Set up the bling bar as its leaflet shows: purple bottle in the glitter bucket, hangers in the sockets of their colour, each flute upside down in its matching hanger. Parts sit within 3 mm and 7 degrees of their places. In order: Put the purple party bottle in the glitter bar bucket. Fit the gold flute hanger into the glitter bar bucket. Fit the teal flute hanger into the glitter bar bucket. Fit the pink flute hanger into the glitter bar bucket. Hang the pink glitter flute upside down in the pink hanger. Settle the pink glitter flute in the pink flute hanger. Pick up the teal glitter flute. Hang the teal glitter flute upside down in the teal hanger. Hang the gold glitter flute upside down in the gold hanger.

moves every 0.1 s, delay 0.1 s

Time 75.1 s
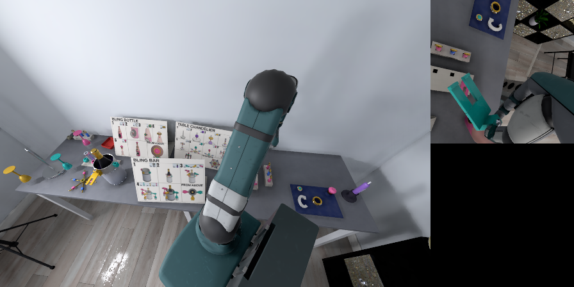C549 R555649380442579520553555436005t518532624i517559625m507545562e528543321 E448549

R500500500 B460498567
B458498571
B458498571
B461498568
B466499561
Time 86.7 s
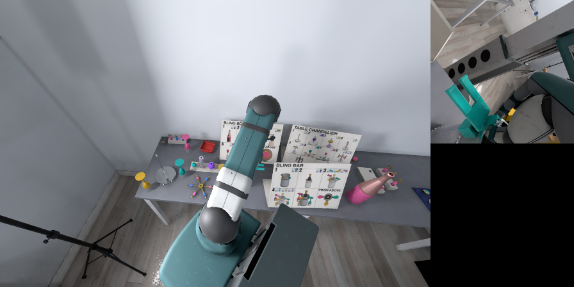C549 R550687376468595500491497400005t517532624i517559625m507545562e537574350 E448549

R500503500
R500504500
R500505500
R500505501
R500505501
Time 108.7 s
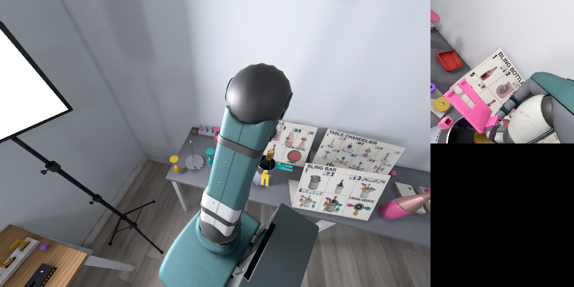C549 R560652382517598495529500596005t515532624i516559625m507545563e516534306 E448549

B507500498
hold
hold
hold
hold
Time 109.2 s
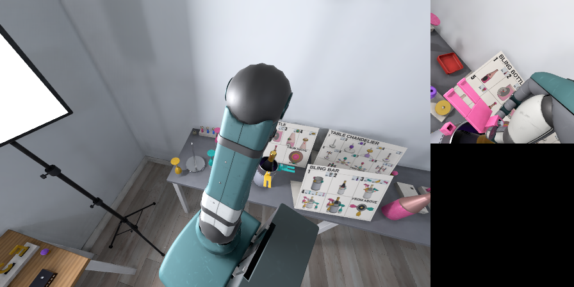C549 R560652382517598495529500596005t515532624i516559625m507545563e516534306 E448549

hold
hold
hold
hold
R500502501
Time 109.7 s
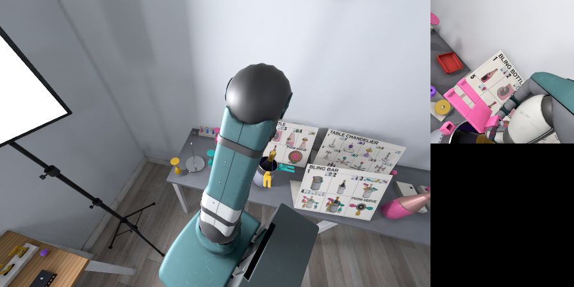C549 R560652382517598495529500596005t515532624i516559625m507545563e516534306 E448549

R501512503
R502524506500499500500
R503538509500498499500
R503546510
R503548509500498499500
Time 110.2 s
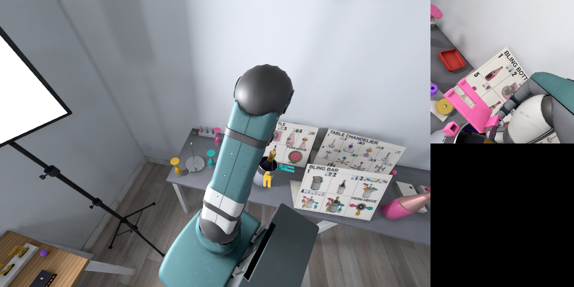C549 R561666385518598495528500596005t515532624i516559625m507545563e523540318 E448549

R502543508
R501536507
R500529505500499500500
R499522503
R499516501
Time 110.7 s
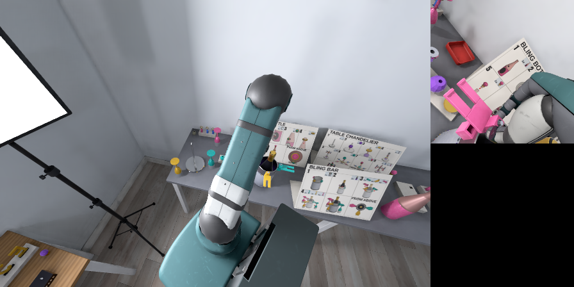C549 R562684388519598494526501597005t515532624i516559625m507545563e531551332 E448549

R499509500
hold
hold
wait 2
R500502500501500499500
R500503500
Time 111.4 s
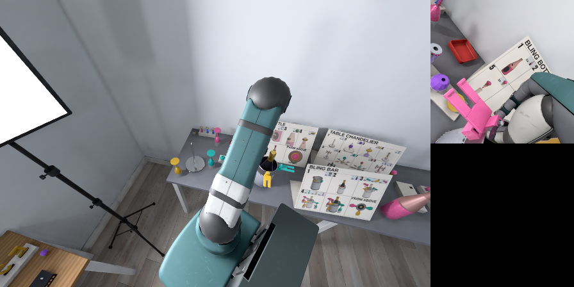C549 R562686388519598495526500597005t515532624i516559625m507545563e532553334 E448549

R500503500
R500502500
R499502500
R499503500
R500503500
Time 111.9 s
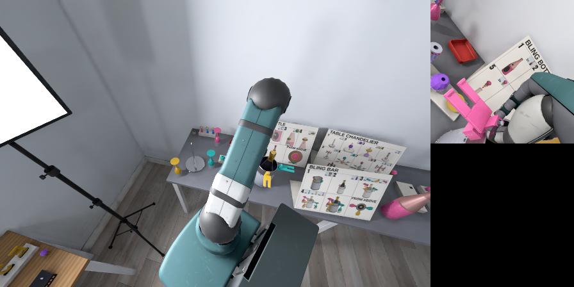C549 R562688388520598496526499597005t515532624i516559625m507545563e532554335 E448549

R500503500
R500504500
R500505500
R500505500
R500505500
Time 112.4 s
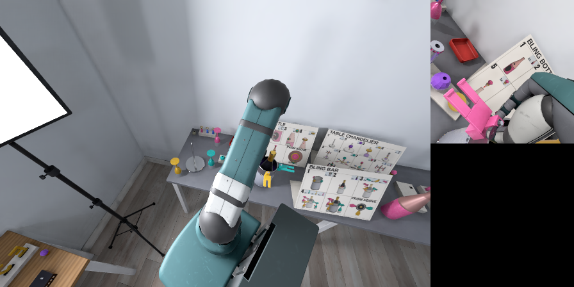C549 R562690388520598496526499597005t515532624i516559625m507545563e533555336 E448549

R499506500
R500506501
R500505501
R500504500
R499503500
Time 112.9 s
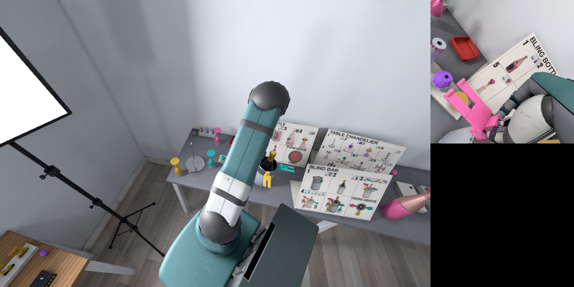C549 R562693389519598495526499597005t515532624i516559625m507545563e534557338 E448549

hold
R500501500
Rt503519493i503483494
hold
hold
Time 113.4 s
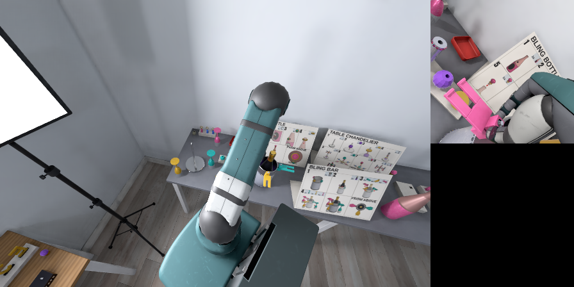C549 R562693388520598496526499597005t516533624i516560625m507545563e534558338 E448549

R500500500t501510497i501491497
R500499500t500499500i500499500
R500498500t500497500i500502500
R500497500t500496500i500504500
R500490501t500493500i500509499m500500502
R500481501t500493500m500500504
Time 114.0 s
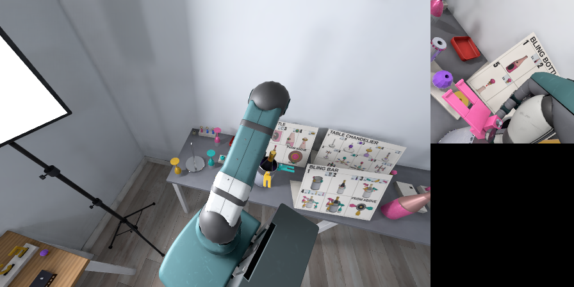C549 R562692388520598496526499597012t515528624i516564625m507545563e534556337 E448549

R499475503499499500500t500496500m500499504
R498474507t500499500i500501500m500498508
R495482516500498500500m500499507
R492492526500497501500
R486503538500495501500
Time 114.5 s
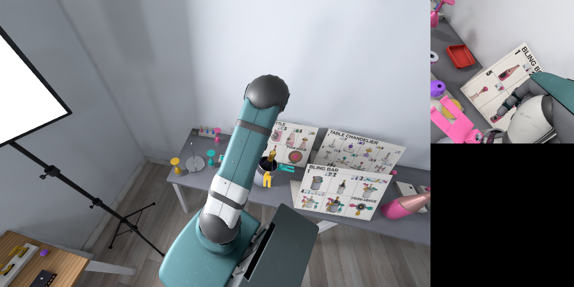C549 R560682395519598496523500597018t515524624i516569625m507543573e529551333 E448549

R481509548500493501500m499500501
R475512554500492501500
R471511556501493502500m500500501
R467510555501493502500
R463510553501492502500
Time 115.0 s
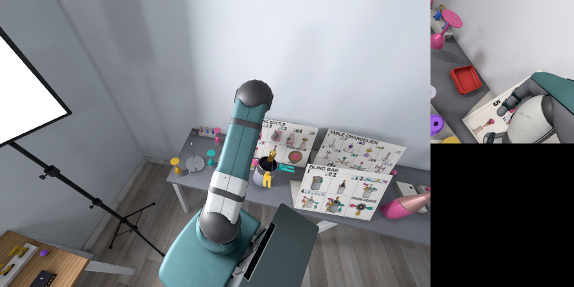C549 R548687421517599498511500599017t515524624i516569625m506543574e524561346 E448549

R460511553501492501500
R458511552501492501500
R456511550501493502500
R455510546501493502500
R456509541501494502500
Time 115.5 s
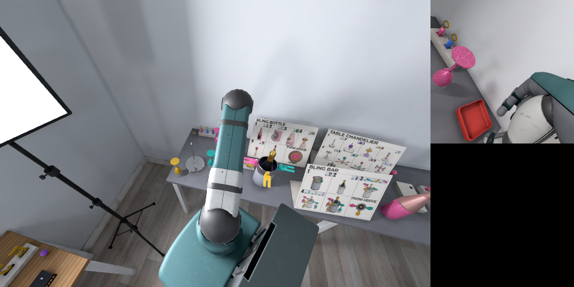C549 R528693446514599500497501600017t515524624i516569625m507543574e515576358 E448549

R458508536501494501500
R461507531501495501500
R464505526501495501500
R470504522500496501500
R476504517500497501500
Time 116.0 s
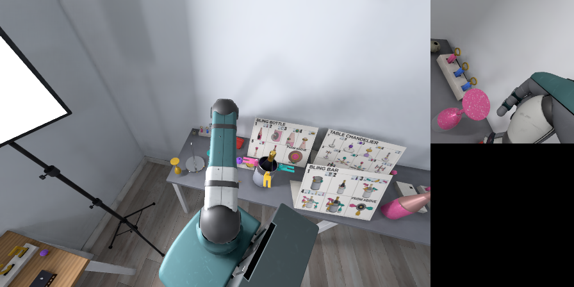C549 R510696462513599501488501599017t515524624i516569625m507543574e507588364 E448549

R485503510
hold
R499500500501500500500
hold
hold
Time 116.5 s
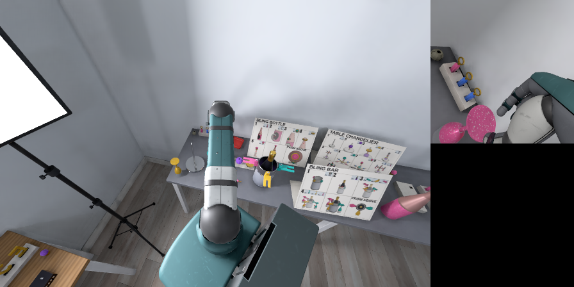C549 R506697464512599502487500599017t515524624i516569625m507543574e505591365 E448549

Ri499501500
Rt500496501i500506502m499500504
Rt500486502i501514502m499504521
Rt500473501i506528501m498525543
Rt500470498i506528498m499549545
Rt500477497i506520497m500559528
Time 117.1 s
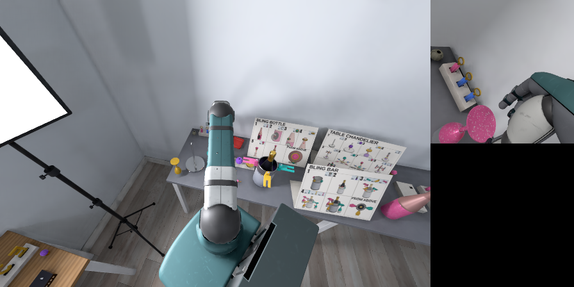C549 R506697464512599502487500599066t515500626i520597627m504565617e505591365 E448549

Ri504509497m502539509
Rm502519500
hold
R500501500t500505501i501497500m501495499
R499509502t500516502i501491500m500489500
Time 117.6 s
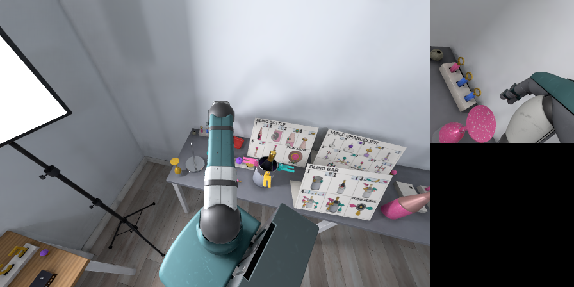C549 R506697464512599502487500599096t515489623i523600626m506604625e505591365 E448549

R499518504t500515501m500488500
R499523504t500507500i500495498m500495500
R500522503t500502500i500500499m500495500
R500519500i500502500m500499500
R500516499t500507500i500499500m500497500
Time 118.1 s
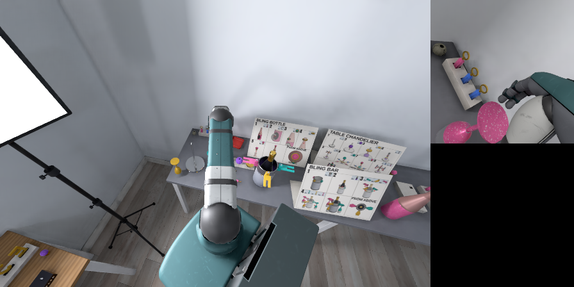C549 R506707466512599501487500599075t515502625i524593626m506592625e505600367 E448549

R499509500t500502500i500497500m500498500
Rt500508500i499495500m500495500
R500500500t500498500i500498500m500499500
hold
R500501500t500502500i500496500m500495500
R500506499t500503500m500495500
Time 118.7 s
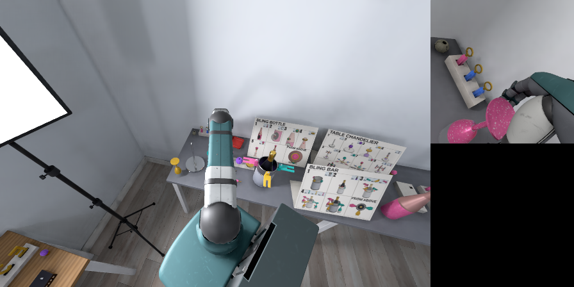C549 R506709466512599502487500599069t515505625i524589626m506589625e505602367 E448549

R500511499t500503500i500496500m500495500
R500513499t500503500i500496500m500495500
R500513499i500495500m500495500
R500511499m500495500
R500508500t500503500i500495500m500495500
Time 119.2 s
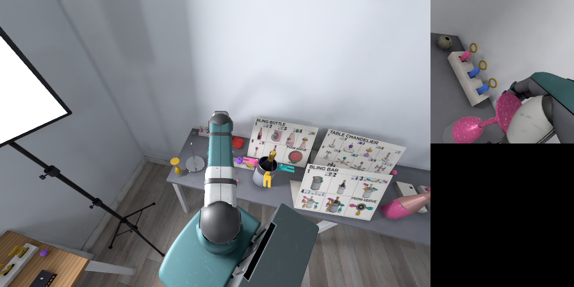C549 R506715465512599502487500599056t515510625i524582626m506580625e505607368 E448549

R500505501i500495500m500495500
R500503500t500503500i500495500m500495500
R500501500t500504500i500495500m500495500
Rt500504500i500495500m500495500
Rt500504500i500495500m500495500
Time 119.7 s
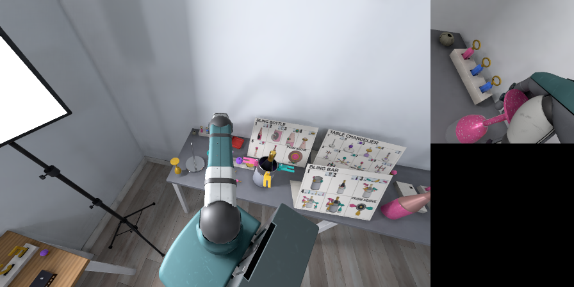C549 R506717466512599502487500599044t515514625i524575626m506573625e505609368 E448549

Rt500505500i500494500m500495500
Rt500505500i500494500m500495500
Rt500506500i500494500m500495500
Rt500506500i500494500m500495500
Rt500501500i500500499m500495500
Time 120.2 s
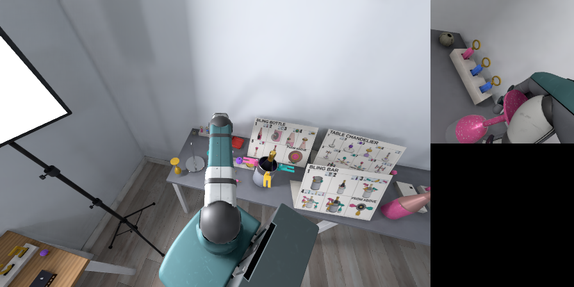C549 R506717466512599502487500599030t515521625i524566626m506565625e505608368 E448549

Ri500501500m500495500
Rm500495500
Rm500495499
Rm500495500
Rm500495500
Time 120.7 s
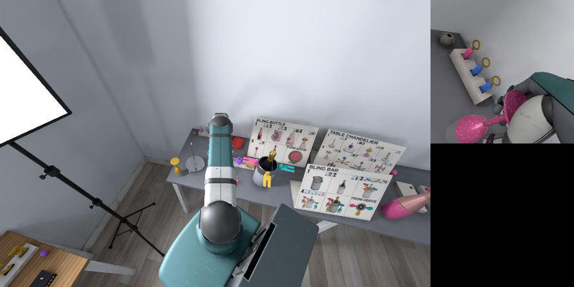C549 R506717466512599502487500599026t515521625i524567626m506557625e505608368 E448549

Rm500495500
Rt500504500i500498500m500497500
Rt500508499i500496499m500499499
Rt501512497i499494498m500498498
Rt501513497i499494498m500496497
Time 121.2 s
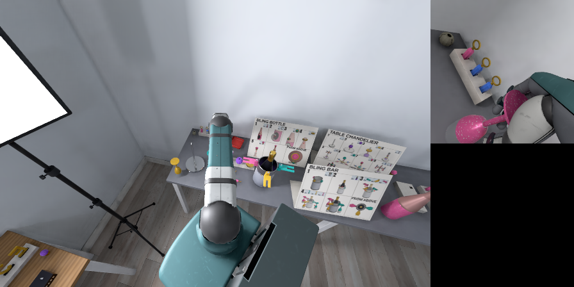C549 R506717466512599502487500599019t515525625i524565625m506553625e505608368 E448549

R500498500
R500488500t500506499i500496499m500496498
R501476499
R503467494m499498500
R507464486
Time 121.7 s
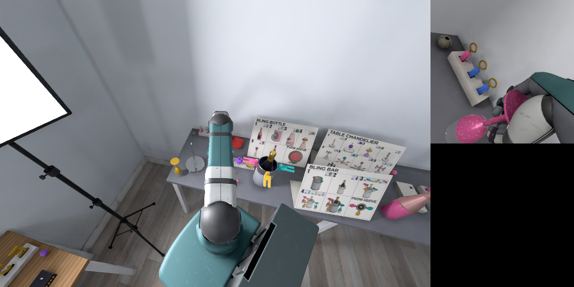C549 R506711465512599502487500599008t516532623i524561624m506549622e505601367 E448549

R512465473500501499500
R516467462499502499500
R518467453499503500500
R518466449499503500500
R517466447499503499500
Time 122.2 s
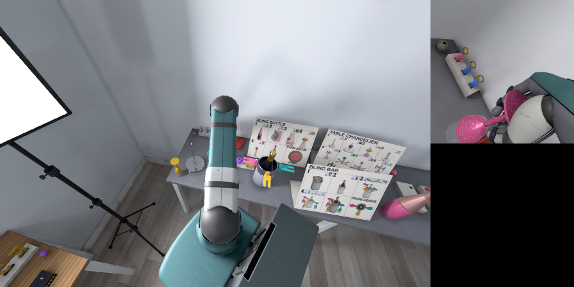C549 R513693448513599502490499600008t516532623i524561624m505549623e509573357 E448549

R516466447499503499500
R515466447499503499500
R515466447499503499500
R513466448498503499500t499504500i499497500
R512466449498503500500
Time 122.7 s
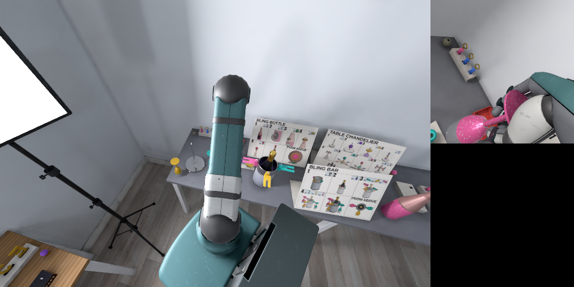C549 R520676421514599502495499600008t516532623i524561624m505549623e511550338 E448549

R510469453499503500500
R508473457499503500500
R507477463499502499500
R506479468499502499500
R505483474
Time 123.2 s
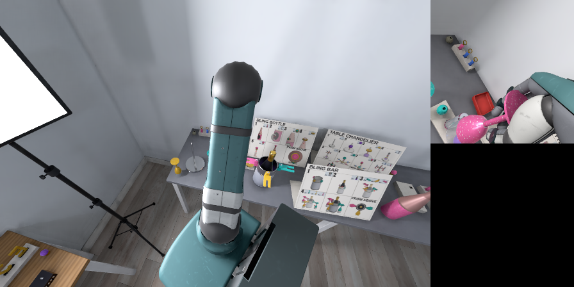C549 R524661399515599501499499600010t514530623i523562625m505549623e510537317 E448549

R503487479
R502493488499501500500
R501497496
hold
hold
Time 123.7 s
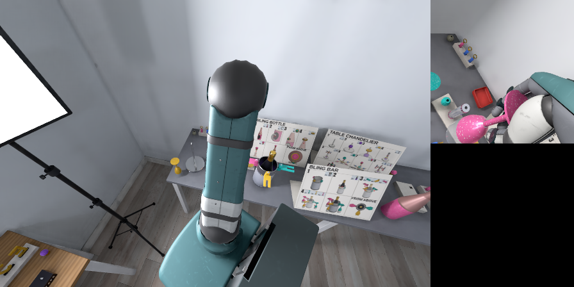C549 R525657392515599500501500600010t514530623i523562625m505549623e509534311 E448549

R502512501
R505526502
R507541504499501500500
R509549505499502500500m501500500
R510556506
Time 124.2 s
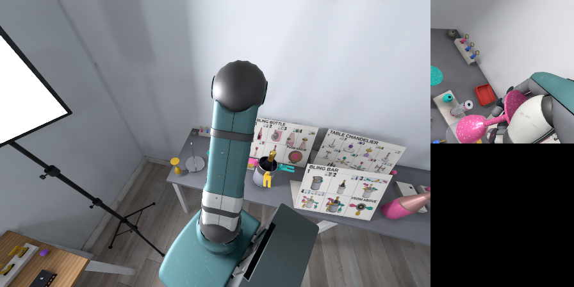C549 R527669393515599498502501600010t514530623i523562624m505549623e513541324 E448549

R511558507500502500500
R510556507
R509551505500502500500
R511544502501502500500
R513536499501503499500
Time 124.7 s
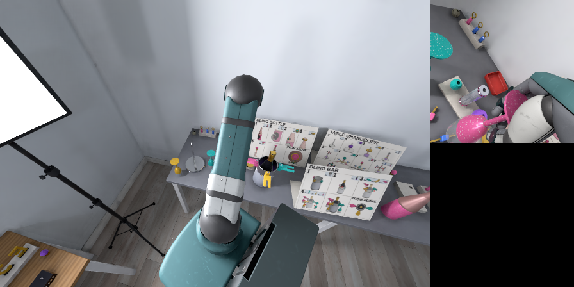C549 R532697396515599497506502600011t514530623i523562625m506550624e520561346 E448549

R517527497501504499500
R519519495500505500500
R518510495500504500500
R514504495500503500500
R508501497
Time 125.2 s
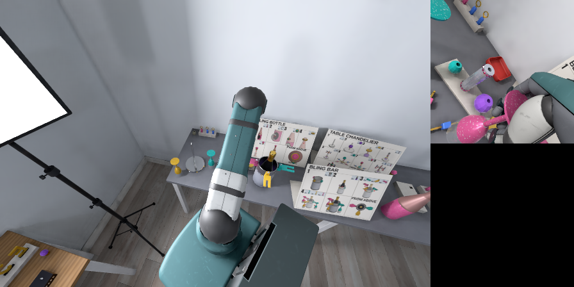C549 R540708394515599496512502599011t514530623i523562625m506550624e527568350 E448549

hold
hold
hold
R502499499500501500500
R504499499
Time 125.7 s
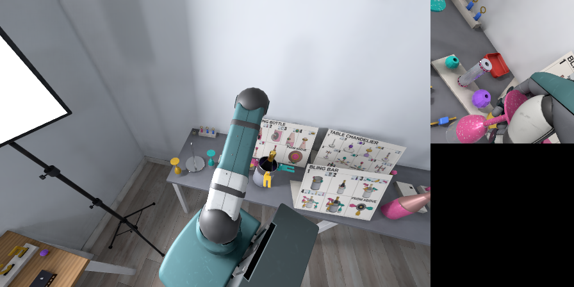C549 R541708394515599496513502599011t514530623i523562624m506550624e527568350 E448549

R505500498500501500500t502506499
R506500498500501500500
R506499498500502500500
R506498498
R505499498501501500500
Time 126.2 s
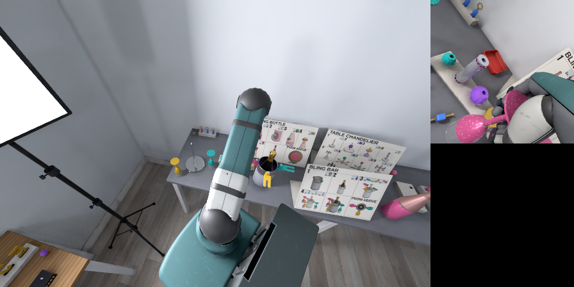C549 R544708393515599496516502599010t516531623i523562624m506550624e529568349 E448549

R506500498500501500500
R506500498500502500500
R507500498
R507500498500502500500
R506500498
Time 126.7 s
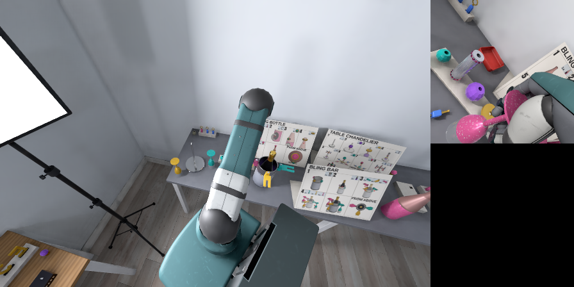C549 R547708392515599496519501598010t516531623i523562625m506550624e531568349 E448549

R506500498500501500500
R506500498500501500500
R506500498500502500500
R506500498t499505499
R506500498
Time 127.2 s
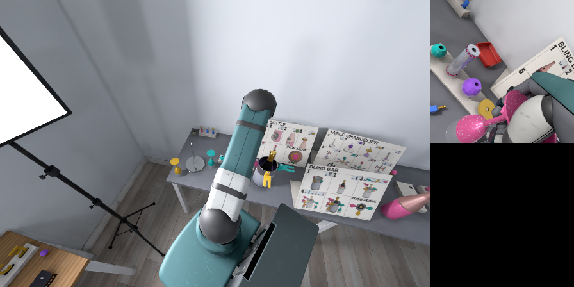C549 R550708391515599495521501598010t516531623i523562625m506550624e533568348 E448549

R506500499500501500500
R504501499
R503501499501501500500
R502502499
R501502500
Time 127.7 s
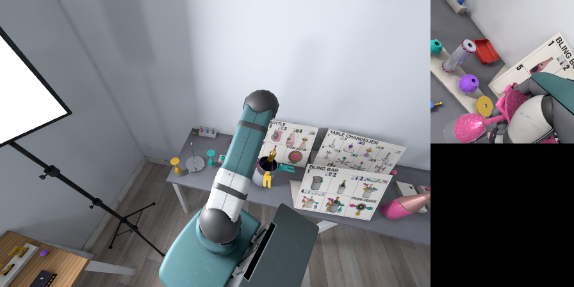C549 R552708390515599496523501597010t514531623i523561624m506550624e534569348 E448549

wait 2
Rt501504499i500496499
Rt501502500i500498500
R500500500t500499500i500501500m500501500
R500499500t500498500i500503500m500503500
R500498499t500496500i500505500m500505500
Rt500489500i500512500m501521501
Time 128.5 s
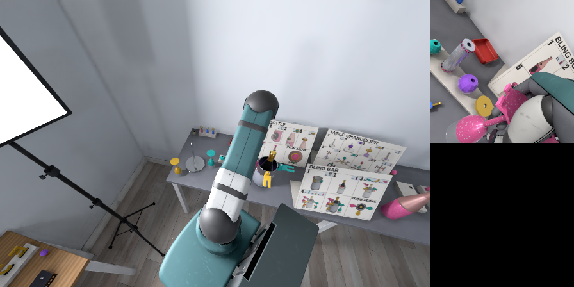C549 R552708390515599496523501597014t514529623i524564625m506552624e534569348 E448549

R500497500t501473501i501525501m500534501
R500493500t501473501i500527500m500528502
R500488500t501485500i500515500m499519500
R500481499t500497500i500504500
R499475498i500498500m500504500
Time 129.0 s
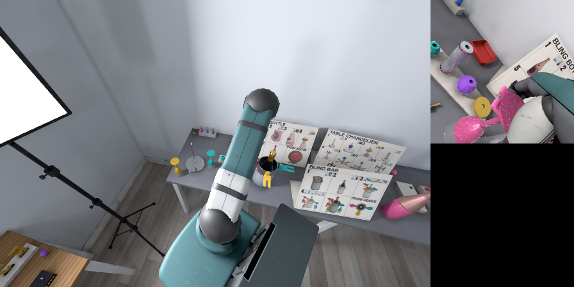C549 R552705390515599496523501597072t515502624i524591625m507587625e532565345 E448549

R500473499
R500474500
R500477501
R500481501
R499489500
